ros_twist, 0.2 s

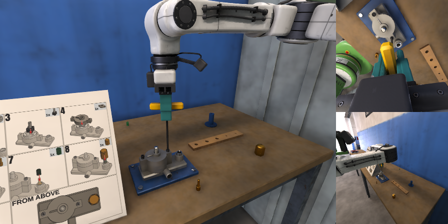R 756 239 191, -1 0 -100, 94 -33 0, 20. Base. Camera 356 364 364, 88 -29 -37, -31 -95 -2

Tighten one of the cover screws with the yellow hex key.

twist: {linear: {x: -0.003, y: 0.000, z: 0.000}, angular: {x: 0.00, y: 0.00, z: 2.05}}
gripper: {position: 0.000}
cmd_vel: {linear: {x: 0.000, y: 0.000}, angular: {z: 0.00}}
